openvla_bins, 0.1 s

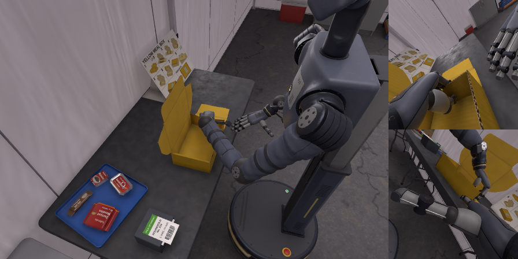R 301 15 1343, -20 70 68, -95 3 -31, 96, tips 123 4 34, 26 143 97, 4 153 102, -18 144 98, -38 123 85. L 86 -22 1330, 5 50 86, -8 86 -50, 0, tips 15 -47 120, 26 -58 127, 4 -60 130, -11 -58 122, -26 -66 110. Base. Camera 1759, -3 -68 -73

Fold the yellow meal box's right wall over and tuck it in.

132 119 138 127 127 127 255 128 128 128 128 128 128 128 128 128 128 128 128 128 128 128 128 127 126 130 129 128 0 128 128 128 128 128 128 128 128 128 128 128 128 128 128 128 128 128 128
